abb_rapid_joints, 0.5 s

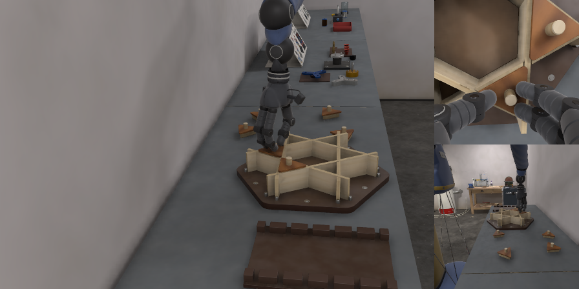R joints 89 33 -108 104 -68 -8 114, 743 -121 100, 8 5 -100, 69 72 9, 23, tips 0 -25 176, 15 21 178, -15 21 178. Torso joints 837. Camera 831 1173 669, 6 -91 -40, -100 -3 -7
MoveAbsJ [89.3,33.0,-108.3,103.7,-68.0,-8.4,113.8], vmax, fine, tool0;
g_MoveTo 23.5;
Set_thumb [0.0,-24.8,176.2];
Set_index [15.2,21.2,178.1];
Set_middle [-15.2,21.2,177.8];
Set_torso [836.6];

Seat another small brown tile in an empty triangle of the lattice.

MoveAbsJ [91.3,35.8,-108.2,104.5,-68.4,-6.4,108.0], vmax, fine, tool0;
g_MoveTo 22.0;
Set_thumb [0.0,-23.1,176.8];
Set_index [15.2,21.3,178.0];
Set_middle [-15.2,21.0,177.8];
Set_torso [840.6];
